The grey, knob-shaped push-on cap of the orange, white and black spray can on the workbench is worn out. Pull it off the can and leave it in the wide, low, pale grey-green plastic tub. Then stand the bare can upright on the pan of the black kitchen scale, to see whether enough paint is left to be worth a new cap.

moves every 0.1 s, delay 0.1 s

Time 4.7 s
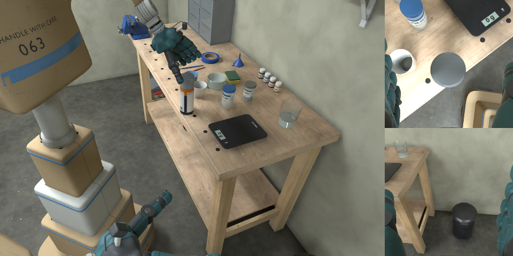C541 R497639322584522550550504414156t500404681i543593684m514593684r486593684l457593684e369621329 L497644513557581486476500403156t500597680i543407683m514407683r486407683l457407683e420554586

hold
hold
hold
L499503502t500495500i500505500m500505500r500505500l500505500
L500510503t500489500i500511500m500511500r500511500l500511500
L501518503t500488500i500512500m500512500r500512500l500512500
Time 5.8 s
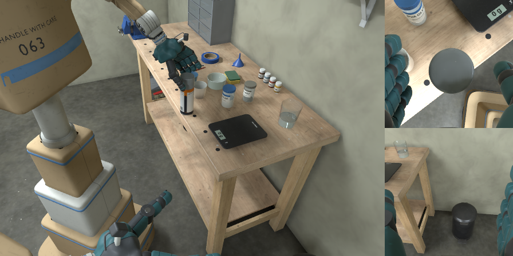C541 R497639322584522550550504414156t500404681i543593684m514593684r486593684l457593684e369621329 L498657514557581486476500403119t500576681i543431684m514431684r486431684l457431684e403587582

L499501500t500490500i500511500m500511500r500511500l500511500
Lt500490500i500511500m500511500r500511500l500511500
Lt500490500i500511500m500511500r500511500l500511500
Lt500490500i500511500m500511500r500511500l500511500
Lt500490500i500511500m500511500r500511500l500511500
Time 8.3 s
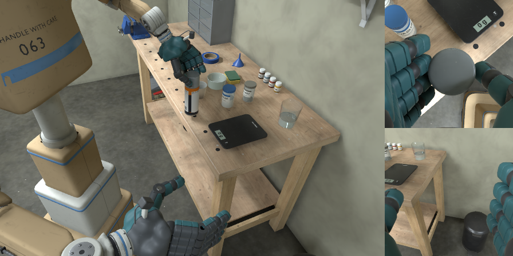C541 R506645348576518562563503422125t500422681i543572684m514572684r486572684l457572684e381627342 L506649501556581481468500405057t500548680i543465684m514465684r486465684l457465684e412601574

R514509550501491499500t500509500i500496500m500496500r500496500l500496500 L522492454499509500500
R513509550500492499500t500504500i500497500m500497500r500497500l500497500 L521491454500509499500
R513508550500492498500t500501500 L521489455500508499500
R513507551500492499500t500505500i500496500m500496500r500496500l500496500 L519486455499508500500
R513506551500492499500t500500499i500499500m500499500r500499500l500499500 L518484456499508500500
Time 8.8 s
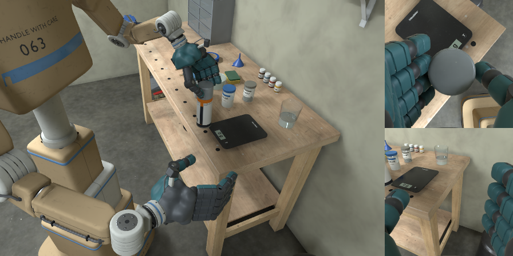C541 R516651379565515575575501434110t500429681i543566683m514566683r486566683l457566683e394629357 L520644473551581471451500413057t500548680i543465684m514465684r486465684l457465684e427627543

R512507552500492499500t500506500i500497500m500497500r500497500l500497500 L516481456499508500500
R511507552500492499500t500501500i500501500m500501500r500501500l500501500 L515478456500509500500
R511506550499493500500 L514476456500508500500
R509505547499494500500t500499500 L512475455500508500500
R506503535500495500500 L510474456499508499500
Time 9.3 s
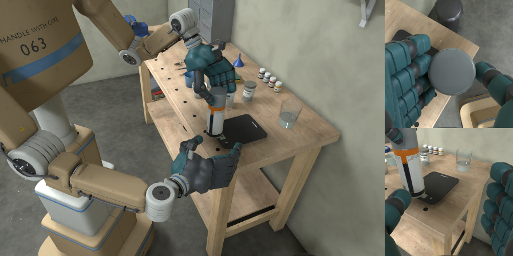C541 R523656407555513583583500445109t500431680i543566683m514566683r486566683l457566683e407627370 L529633449546581464438500421057t500548680i543465684m514465684r486465684l457465684e444631515

R503501522500497500500 L508474456499508499500
R499499510 L507476460500506500500
L505478464500505500500
L502483474500504499500
L500488484499503500500
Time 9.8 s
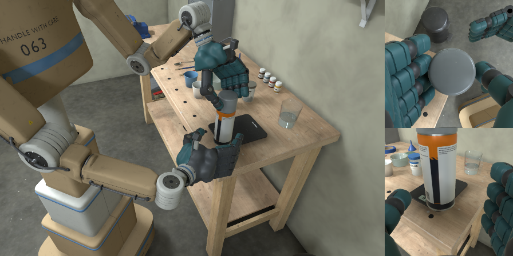C541 R523656411553514583584500446109t500431680i543566683m514566683r486566683l457566683e409626373 L533624431542581460430500428057t500548680i543465684m514465684r486465684l457465684e454626494

L499493494
hold
hold
L498497500500500499500
hold
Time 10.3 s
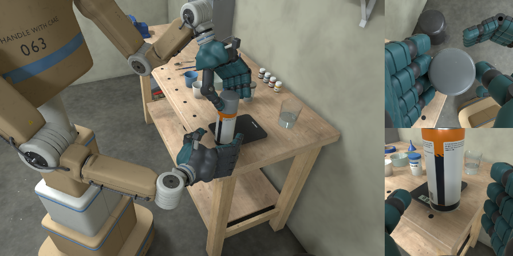C541 R523656411553514583584500446109t500431680i543566683m514566683r486566683l457566683e409626373 L533623430542581459430500429057t500548680i543465684m514465684r486465684l457465684e455626493

hold
hold
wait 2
R496496500
R496495500
hold
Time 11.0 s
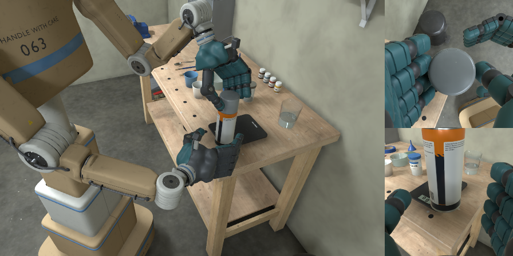C541 R523656411553514583584500446109t500431680i543566683m514566683r486566683l457566683e408626373 L533623430542581459430500429057t500548680i543465684m514465684r486465684l457465684e455626493

hold
R501498507t500501500i500499500m500499500r500499500l500499500
R504498514t500507500i500493500m500493500r500493500l500493500
R507497520t500512500i500488500m500488500r500488500l500488500
R508498523t500506500i500498500m500498500r500498500l500498500
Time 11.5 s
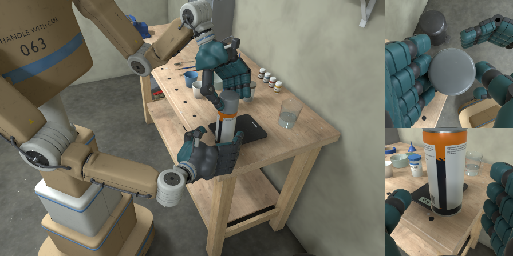C541 R525656415553514584584501446103t500434680i543562683m514562683r486562683l457562683e411625376 L533623430542581459430500428057t500548680i543465684m514465684r486465684l457465684e455626493

R507497520t500501500i500499500m500499500r500499500l500499500
R504498514t500504500i500496500m500496500r500496500l500496500
R501497508t500509500i500489500m500489500r500489500l500489500
R499497504t500512500i500488500m500488500r500488500l500488500
R498497502t500512500i500488500m500488500r500488500l500488500 L498497499
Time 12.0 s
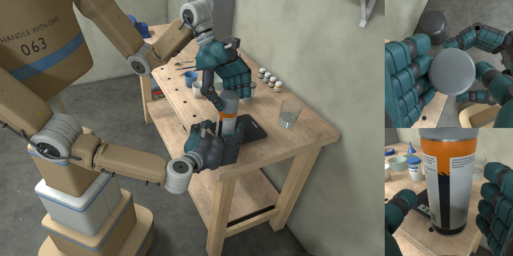C541 R529656423553514584584501446085t500442680i543553684m514553684r486553684l457553684e414623380 L533623430542581459430500429057t500548680i543465684m514465684r486465684l457465684e455626493

Rt500512500i500488500m500488500r500488500l500488500
Rt500512500i500488500m500488500r500488500l500488500
Rt500512500i500488500m500488500r500488500l500488500
Rt500500499i500501500m500500499r500499500l500495500
Rt500508498i500498499m500498499r500498499l500498499
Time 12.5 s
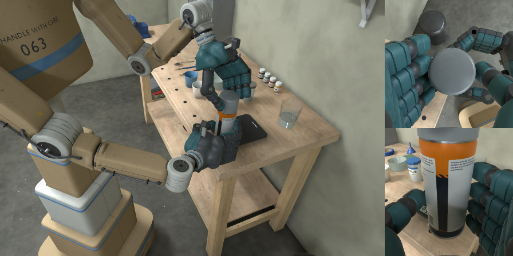C541 R529656423553514583584501446061t500453681i543539684m514539684r486539684l457539684e414623380 L533623430542581459430500429057t500548680i543465684m514465684r486465684l457465684e455626493

Rt500518496i500494498m500494498r500494498l500494498
Rt500526494i500490498m500490498r500490498l500490498 L498495499
Ri500489498m500489498r500489498l500489498 L498491499
L499484500
L499477500
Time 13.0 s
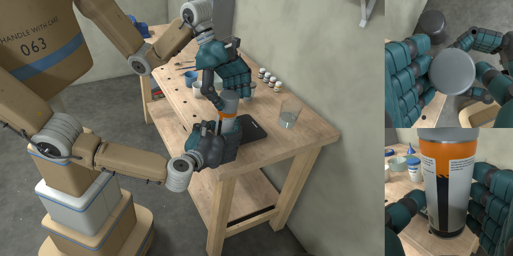C541 R529656423553514583584501446059t500455680i543540684m514540684r486540684l457540684e414623380 L533620430542581459430500428057t500548680i543465684m514465684r486465684l457465684e457624493

R498495500500499499500 L498473502
L499470507501499501500
L502484524502497502500
L504503541504496503500
L505515550504495503500
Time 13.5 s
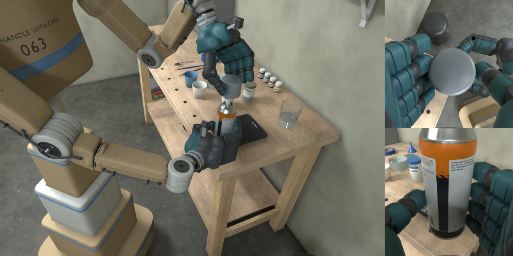C541 R529656423553514584585500447059t500455680i543540684m514540684r486540684l457540684e415622380 L534611437542582462432501426057t500548680i543465684m514465684r486465684l457465684e465617503

L505518550504494503500
L505521548504494503500
L505521545503495503500
R497497498 L505521545503495503500
L505521546504495503500
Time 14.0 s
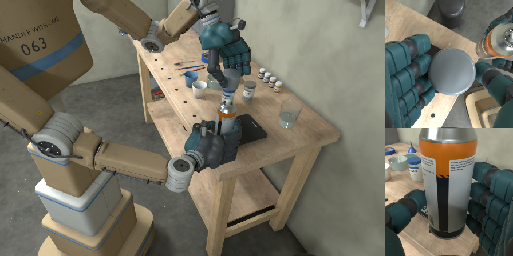C541 R529656423553514584585500447059t500455680i543540684m514540684r486540684l457540684e415622379 L538622464540587472440502420057t500548680i543465684m514465684r486465684l457465684e461614530

L505522546504494503500
L505522547503494503500
L505522547503495503500
L504521546503495504500
L504521545503494504500
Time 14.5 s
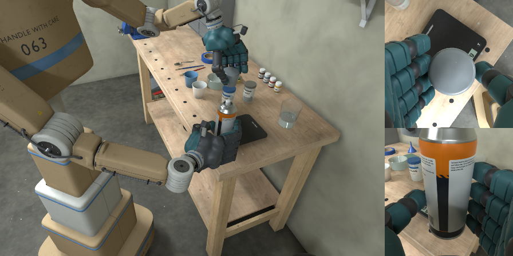C541 R529656424553514584585500447059t500455680i543540684m514540684r486540684l457540684e415622379 L542637493536592482449503414057t500548680i543465684m514465684r486465684l457465684e454607548

L504522546503494503500
L503521546503495503500
L502520546503495503500
L502521547503495503500
L502521548503494503500
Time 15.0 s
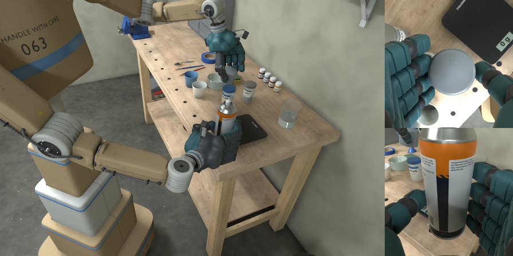C541 R529656423553514584585500447059t500455680i543540684m514540684r486540684l457540684e415622379 L545648516531594488457503410057t500548680i543465684m514465684r486465684l457465684e448601559

L501519547503494503500
L499519547502495503500
L497519548502495503500
L496517548502495503500
L493515548502495503500
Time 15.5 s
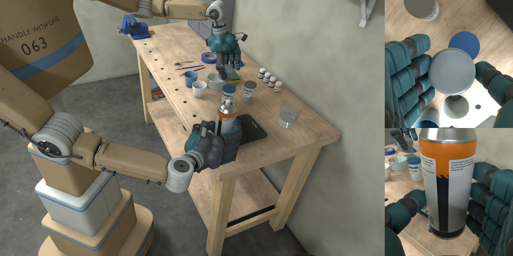C541 R529656423553514584585500447059t500455680i543540684m514540684r486540684l457540684e415622379 L545661545524597495466503406057t500548680i543465684m514465684r486465684l457465684e446597563

L490514549502495502500
L488513548502495502500t500477496m500513497r500512497
L488513545502495502500
L490511533502496502500
L493507521502497502500
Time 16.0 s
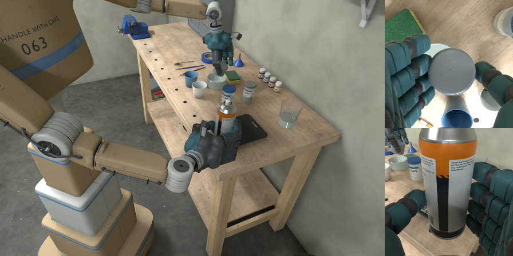C541 R529656423553514584585500447059t500455680i543540684m514540684r486540684l457540684e415622379 L541669568520598498473504404057t500548680i543465684m514465684r486465684l457465684e444593567

L496502508
L497499501
hold
L498497500
L498498501
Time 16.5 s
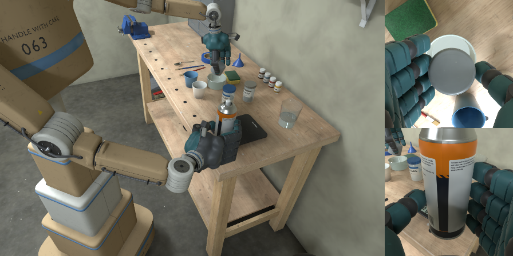C541 R529656423553514584585500447059t500455680i543540684m514540684r486540684l457540684e415622379 L540671572519598500475504403057t500548680i543465684m514465684r486465684l457465684e444594566

L498502503500500501500
L497508505500500502500
L498514503500499503500
L499518499500499503500
L498515497501500502500
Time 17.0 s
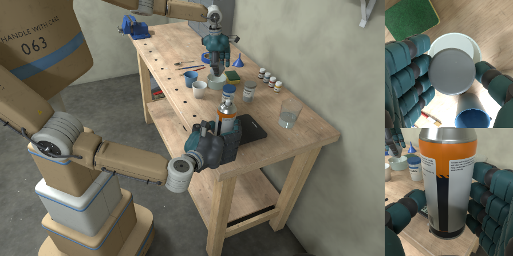C541 R529656423553514584585500447059t500455680i543540684m514540684r486540684l457540684e415622379 L540678574515599499476503403057t500548680i543465684m514465684r486465684l457465684e448597561

L497512497t500483497i500508498m500510497r500509497l500508498
L497507499501500500500t500494499i500503499m500503499r500503499l500503499
L497504499t500501500i500499500m500499500r500499500l500499500
Lt500501500i500498500m500498500r500498500l500498500
Lt500501500i500498500m500498500r500498500l500498500
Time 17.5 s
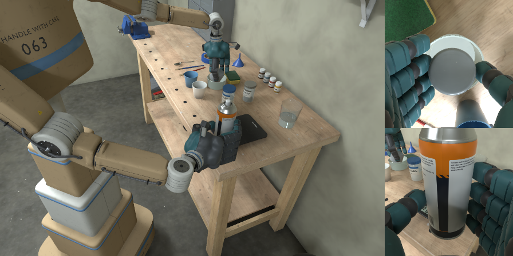C541 R529656423553514584585500447059t500455680i543540684m514540684r486540684l457540684e415622379 L540683573513599500475503403060t500550680i543464684m514464684r486464684l457464684e450600558

Lt500502500i500498500m500498500r500497500l500498500
Lt500505500i500493500m500493500r500493500l500493500
Lt500506500i500490500m500490500r500488500l500490500
Lt500504500r500491500
L498497500t500501500r500495500
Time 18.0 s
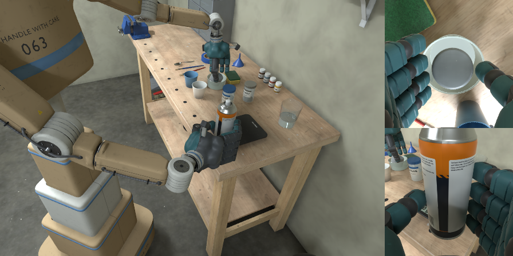C541 R529656423553514584585500447059t500455680i543540684m514540684r486540684l457540684e415622379 L540683573513599500475503403073t500554680i543455684m514455684r486455684l457455684e450600559

Lt500498500
L498496499t500496500
L498491498
L498484496
L498474489500502499500t500498500
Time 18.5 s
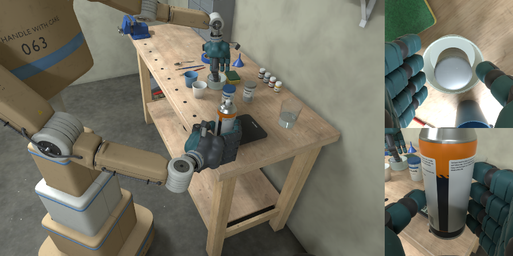C541 R529656423553514584585500447059t500455680i543540684m514540684r486540684l457540684e415622379 L540681573514599500475504403074t500552680i543453684m514453684r486453684l457453684e449599560

L497467478499503498500t500502500i500496500m500496500r500496500l500496500
L497467466499504496500t500508500i500491500m500491500r500491500l500491500
L497473457499505496500t500513500i500486500m500486500r500486500l500486500
L498478451499506496500t500513500i500488500m500488500r500488500l500488500
L498483448498506495500i500492500m500492500r500492500l500492500
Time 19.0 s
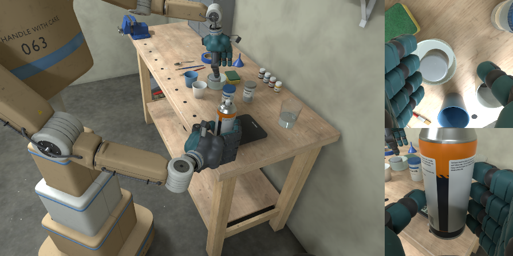C541 R529656423553514584585500447059t500455680i543540684m514540684r486540684l457540684e415622379 L540666554520598499468505406094t500561680i543440684m514440684r486440684l457440684e443596566

L498487447497506495500
L498489448497507495500
L497488447497507495500
L495487447497507495500
L494487448497507496500
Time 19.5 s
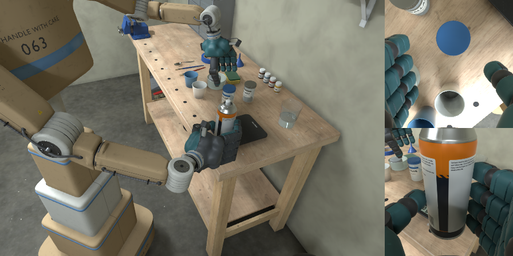C541 R529656423553514584585500447059t500455680i543540684m514540684r486540684l457540684e415622379 L539661528528596493458506409102t500566680i543437684m514437684r486437684l457437684e442603561

L493486449496507495500
L492484449496507495500
L490483451496506495500
L489482451496506495500
L487480451495507495500
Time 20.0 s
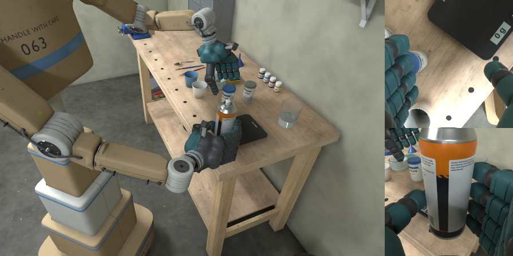C541 R529656423553514584585500447059t500455680i543540684m514540684r486540684l457540684e415622379 L536654500536592484448505415103t500566680i543437684m514437684r486437684l457437684e442613552

L486479452495507496500
L486478453495507496500
L485477453495507495500
L484476454494507495500
L483476454494507496500
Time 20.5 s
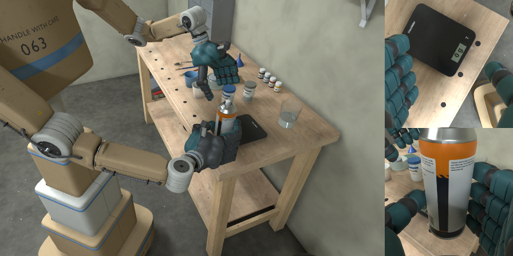C541 R529656423553514584585500447059t500455680i543540684m514540684r486540684l457540684e415622379 L529642474542586471437504422103t500566680i543437684m514437684r486437684l457437684e442623539

L484477454494506496500
Rt500523496i500488498m500488498r500488498l500488498 L486478453494506496500
L489481452495506497500
L498488452495506498500
L507498454496504498500t500497500i500502500m500502500r500502500l500502500
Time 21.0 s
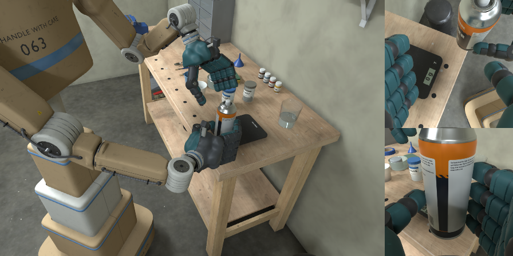C541 R529656423553514584585500447059t500454680i543539684m514539684r486539684l457539684e415622379 L523632446543579456428501430103t500566680i543437684m514437684r486437684l457437684e443632514

R498497500 L514507463498502499500t500494500i500504500m500504500r500504500l500504500
L517511474
L515509483t500494501i500504500m500504500r500504500l500504500
L510507488t500492501i500507500m500507500r500507500l500507500
L506504493t500488500i500511500m500511500r500511500l500511500
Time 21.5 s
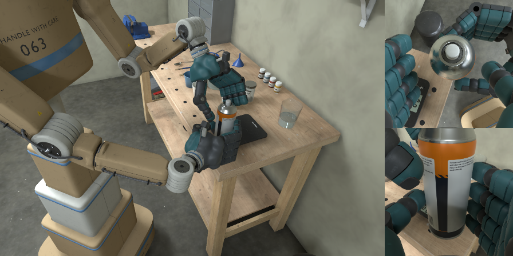C541 R529656423553514584585500447059t500454680i543539684m514539684r486539684l457539684e415622380 L531636432542578454427500432093t500560680i543441684m514441684r486441684l457441684e444632498

L502502495t500489500i500511500m500511500r500511500l500511500
Lt500489500i500512500m500512500r500512500l500512500
Lt500488500i500512500m500512500r500512500l500512500
Lt500501500i500512500m500512500r500512500l500512500
Lt500499500i500500499m500500499r500500499l500500499
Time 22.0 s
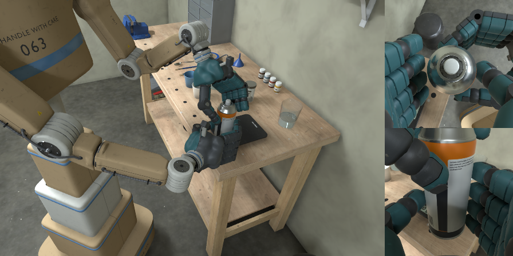C541 R529656423553514584585500447059t500454680i543539684m514539684r486539684l457539684e415622380 L532638430543578454427500432064t500548681i543459684m514459684r486459684l457459684e444632496

Lt500494498i500499499m500499499r500499499l500499499
Lt500484497i500502499m500502499r500502499l500501499
Lt500475495i500507499m500507499r500507499l500507499
Lt500477495i500507499m500507499r500507499l500507499
Rt500518497i500492498m500492498r500492498l500492498 Lt500476494i500510498m500510498r500510498l500510498
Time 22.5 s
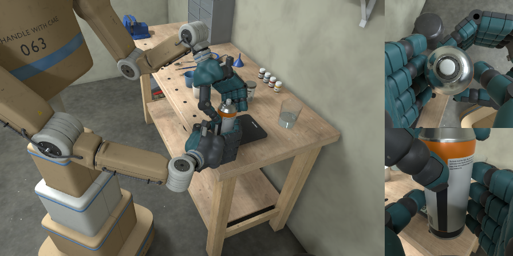C541 R529656424553514584585500447059t500454680i543539684m514539684r486539684l457539684e415622380 L532638430543578454427500432058t500544680i543460683m514460683r486460683l457461683e444633496

R495497497t500506499i500497499m500497499r500497499l500497499 Lm500511498r500511498
Rt500499500i500501500m500501500r500501500l500501500
R495497496i500501500m500501500r500501500l500501500 Lt500477495
R495498496t500498500i500502500m500502500r500502500l500502500 L500498502
R494499495t500497500i500503500m500503500r500503500l500503500 L503498506
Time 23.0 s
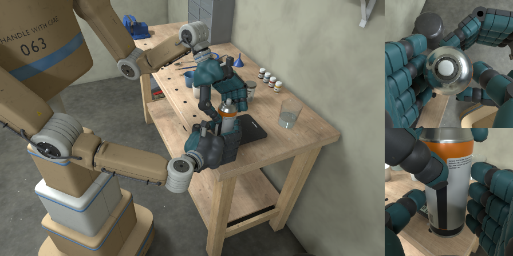C541 R528656422553514584585500447062t500452680i543540684m514540684r486540684l457540684e414623379 L533638431543578454427500432057t500544680i543461683m514461683r486461683l457461683e444632497

R493498493t500494500i500508500m500508500r500508500l500508500 L507499514
R490498487t500489500i500513500m500513500r500513500l500513500 L513507526500498500500
R486498481t500484500i500517500m500517500r500517500l500517500 L518516536500496499500
R482498472t500481500i500518500m500518500r500518500l500518500 L518526538500494499500
R478497466i500514500m500514500r500514500l500514500 L517530536500492499500
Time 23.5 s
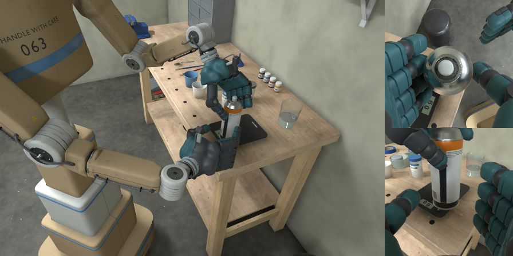C541 R522656412553514584584500446098t500436680i543561684m514561684r486561684l457561684e409626375 L542648448546578457432500427057t500544680i543461683m514461683r486461683l457461683e445630512

R477497462t500492500 L518528539500491500500
R478498464 L520521543500491500500
R483498473 L523511546500491499500
R489499483t500499500 L523504547500491499500
R494498493 L520504541500492499500
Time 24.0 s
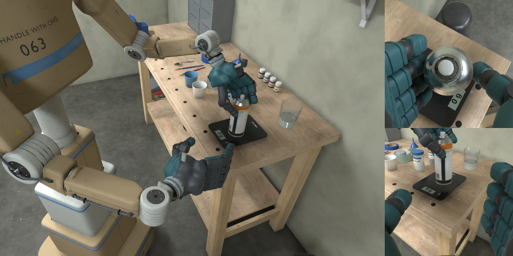C541 R514656397553514584584500446109t500431680i543566684m514566684r486566684l457566684e401629366 L553657469551578464443499418057t500544680i543461683m514461683r486461683l457461683e446625529

L514508531501493499500
R498498499 L507510517
L501507505
L498503500
hold
